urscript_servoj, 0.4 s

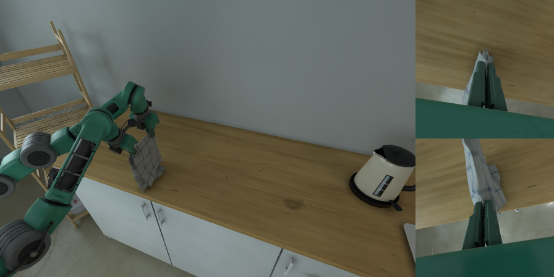R joints -37 49 22 53 138 125 131, 564 208 1055, 30 28 -91, 69 -73 0, 4. L joints 2 45 54 15 122 134 -12, 660 297 1047, 14 14 -98, 68 -73 -1, 4. Torso joints 232. Base. Camera 580 -512 1655, 31 71 -63, 91 -42 -3
servoj([-0.6527, 0.8634, 0.3855, 0.9252, 2.4172, 2.1845, 2.2875]) # right
rq_move(246) # right
servoj([0.0433, 0.7813, 0.9504, 0.2670, 2.1329, 2.3396, -0.2081]) # left
rq_move(246) # left
set_torso([0.232])
set_base([0.000, 0.000, 0.0000])

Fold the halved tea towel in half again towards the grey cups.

servoj([-0.6526, 0.8637, 0.3855, 0.9254, 2.4170, 2.1846, 2.2884]) # right
rq_move(255) # right
servoj([0.0435, 0.7816, 0.9491, 0.2681, 2.1347, 2.3375, -0.2068]) # left
rq_move(255) # left
set_base([0.000, 0.000, 0.0001])
